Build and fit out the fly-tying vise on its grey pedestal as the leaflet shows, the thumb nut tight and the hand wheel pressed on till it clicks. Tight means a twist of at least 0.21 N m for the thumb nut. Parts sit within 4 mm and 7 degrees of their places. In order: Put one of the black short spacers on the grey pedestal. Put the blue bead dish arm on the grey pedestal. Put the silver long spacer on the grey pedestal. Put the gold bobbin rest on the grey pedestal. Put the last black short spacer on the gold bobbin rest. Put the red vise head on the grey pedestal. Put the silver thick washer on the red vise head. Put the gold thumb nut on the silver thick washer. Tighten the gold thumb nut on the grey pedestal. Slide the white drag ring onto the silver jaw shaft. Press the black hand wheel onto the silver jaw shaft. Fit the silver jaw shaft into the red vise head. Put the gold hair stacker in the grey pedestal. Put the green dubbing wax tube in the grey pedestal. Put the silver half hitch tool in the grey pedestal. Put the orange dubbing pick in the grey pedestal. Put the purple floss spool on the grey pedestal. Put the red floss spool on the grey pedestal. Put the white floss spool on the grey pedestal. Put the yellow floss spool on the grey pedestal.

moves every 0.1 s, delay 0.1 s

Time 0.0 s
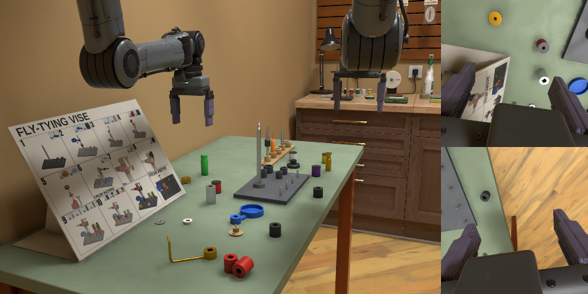C514 R587547524500600499590500457094e564503437 L480558549500600500590500457094e447511465

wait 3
Re496499503
hold
Re496498505
hold
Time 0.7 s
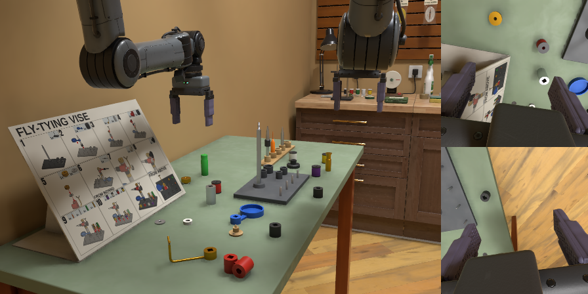C514 R587547524500600499590500457094e563503438 L480558550500600500590500457094e447511465

Re497497506
hold
R500500498e498498505 L501500499501501500500
R499501493501499500500 L503499494503503498500
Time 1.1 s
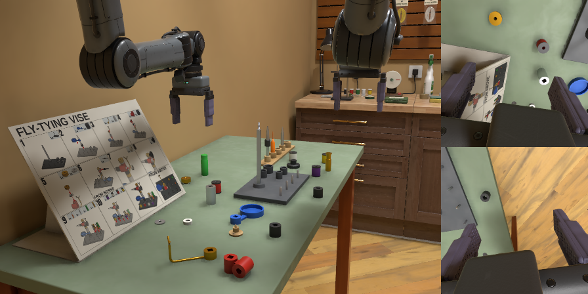C514 R587547524500600500590500457094e562502440 L480558550500600500590500457094e447511465

R498502488503498500500 L505498488505505497500
R496504482504497500500 L508497480507507496500
R495504479505496499500 L510496477509509495500
R496504478506496499500 L511496477510511495500
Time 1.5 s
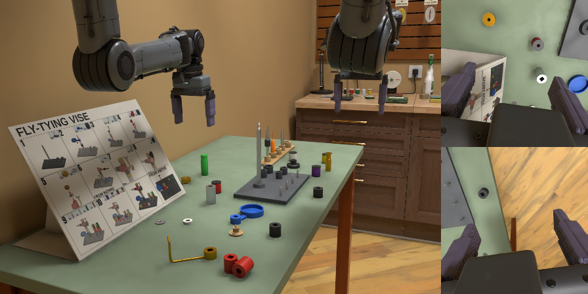C514 R586548519500600504591501460094e559504436 L482557545504600507587500450094e446512457

R496504478506496499500 L511496478509512495500
R495504479506496499500 L510497482507513497500
R495503479506496499500 L508498486506514499500
R496503479506496500500 L505498488505514500500
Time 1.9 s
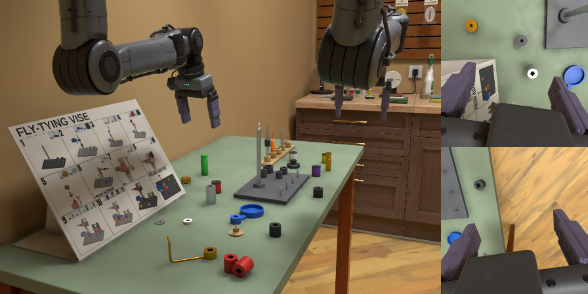C514 R584550509501599513594503466094e552509423 L487556535513597519576502436094e442511443

R496503478505496500500 L504498487504515501500
R496502477505496499500 L505498487504515501500
R496502477506496499500 L505498489504515501500
R495503477506496499500 L504498489504515502500
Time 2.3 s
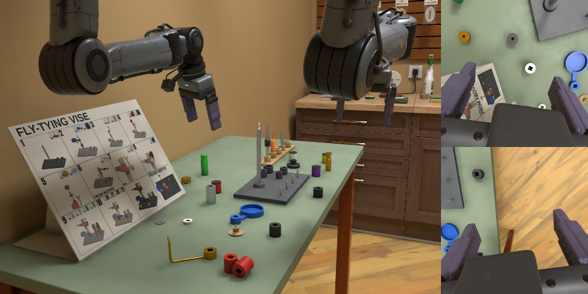C514 R583551499501598522596505472094e545511412 L490555530517596523560508420094e439510437

R494503477506496499500 L504498490504514502500
R495503479506496500500 L505499489504514501500
R496503480505496500500e487498481 L506499488504515501500
R496502479505496499500 L505498488504515502500
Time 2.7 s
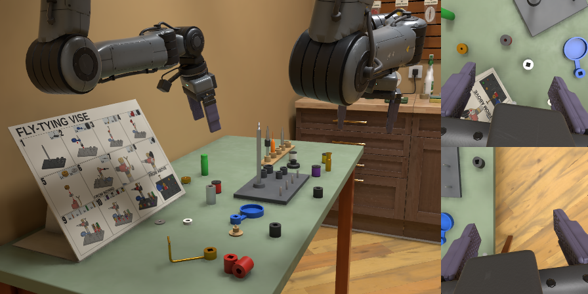C514 R581552489500595531597507479094e538510400 L492554525520595525540515410094e436509434

R496501478506496499500 L504497489504515502500
R496502478506496500500 L504498488504515501500
R497503478506496500500e492495476 L504498487504515501500
R496504478506496499500 L504497488504515502500
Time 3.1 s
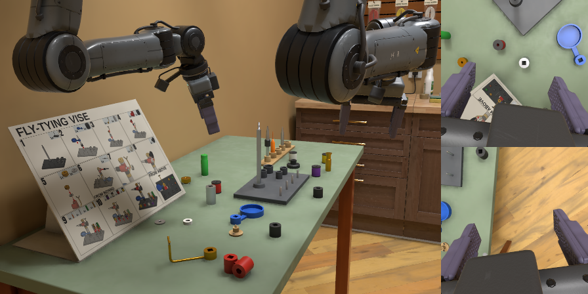C514 R579553479499592539599507485094e533508391 L494553519523594526518522404094e432508431

R496504478505496499500 L505498487504515502500
R495504479506496499500 L505498488504514501500
R495503479506496499500 L505498489504514501500
R496502477506496500500e490489475 L505498487504515502500
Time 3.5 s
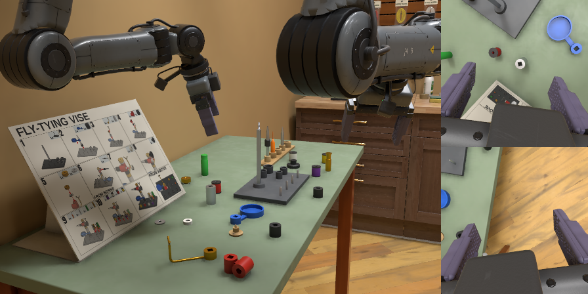C514 R577554470497588547599507492094e532505376 L496552514526593526495528404094e426507430

R495502478506496500500 L504497487504515502500
R494503478506497499500 L504497487504515501500
R495503477506497499500 L504498487504515501500
R495503478506496499500 L504498488504515502500
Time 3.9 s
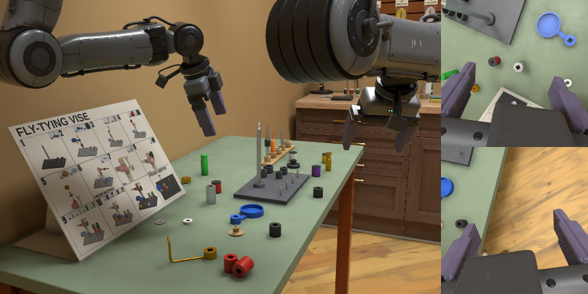C514 R575555460495584555600506498094e527499365 L498551508530592526473534410094e420505431

R496502479506496499500 L505498489504515502500
R495502478506496500500 L505499488504514501500
R494503477506496500500 L505499487503515501500
R494504477505496499500 L505499488503515502500
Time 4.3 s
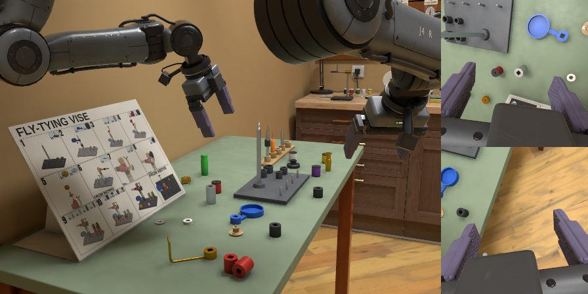C514 R574556450493578562600505505094e525493356 L500550503533591524452538421094e414504434

R496503476505496499500e493487487 L506499488504514502500e489498508
R494502477506496499500 L504498488505515502500
R494502477506496499500 L503498487504515501500
R495502477506496500500e498490489 L504498488504515501500
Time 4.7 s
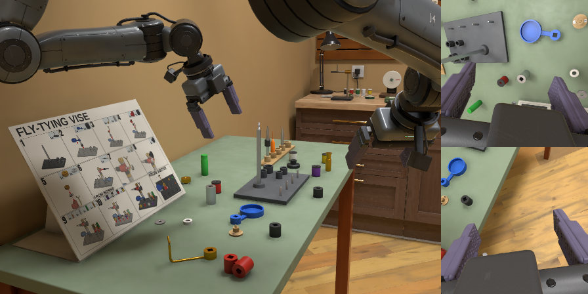C514 R571558439490573568599503512094e522487350 L502549498535591522434541437094e410503437

R496502479506496500500e497494495 L505498488503514501500
R496502482505497499500 L505498490503513502500
R496502485504497499500 L504499491503510501500
R497502489503498500500 L503500493502508501500
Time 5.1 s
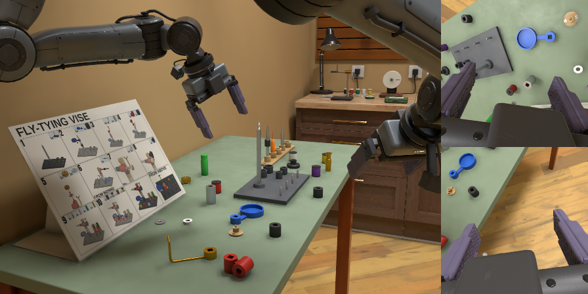C514 R569559430486567573598501517094e520483346 L504548493538591519421542455094e407503440

R498501493502499500500 L501500496501505501500
R500500496501499500500 L502500498
hold
L500500500
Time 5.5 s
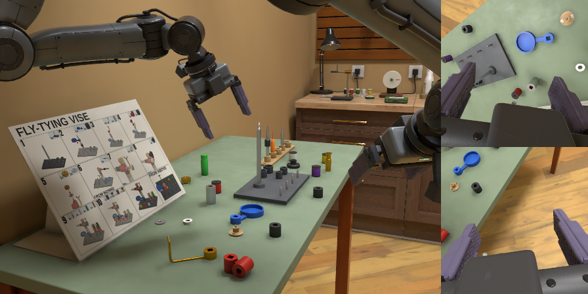C514 R568559426485565575598500520094e521481344 L505548491538591518418542462094e406503442

hold
hold
B500498504
B501495510
B501492517
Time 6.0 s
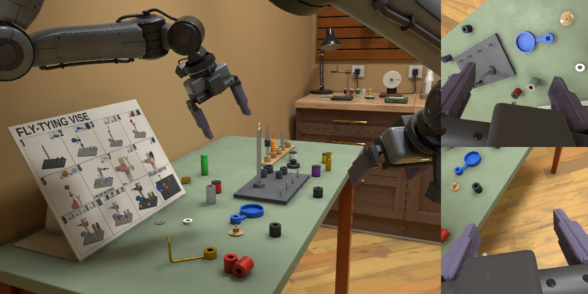C514 R568559427484564575598500520094e522482344 L504548491538591518418542462094e406503442

B502489523
B503486529
B503483534
B503481540
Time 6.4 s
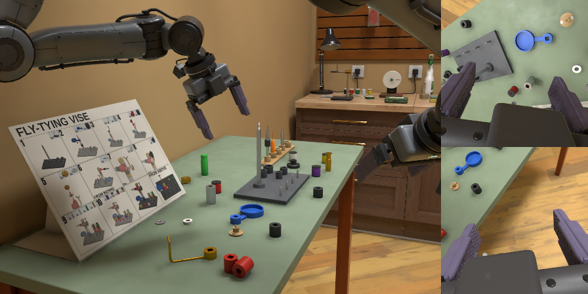C514 R572559431479564573596500527094e531482345 L504548490537591521421542456094e409503435

B504478545
B505476550
B505474555
B506471561
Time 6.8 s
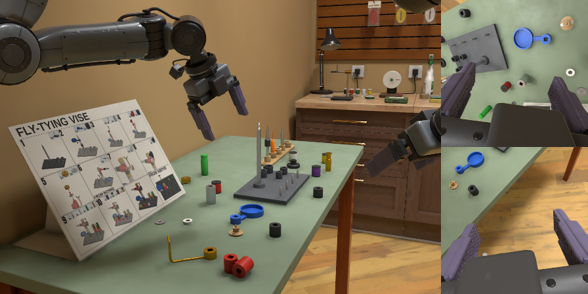C514 R579559439469564570592500540094e550482349 L504548488534591525427542446094e417503421

B506469565
B507467568
B507466571
B508465574
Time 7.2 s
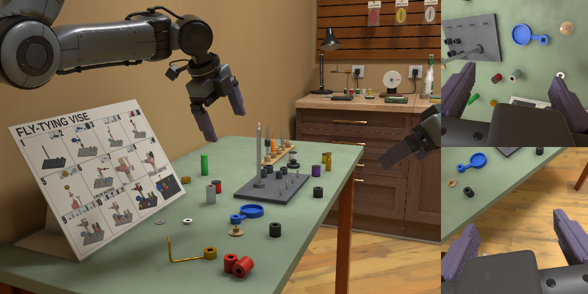C514 R587559452456565562582500557094e577482358 L503548486528591531440542432094e432503402

B508464577
B508462579
B508461581
B509461582
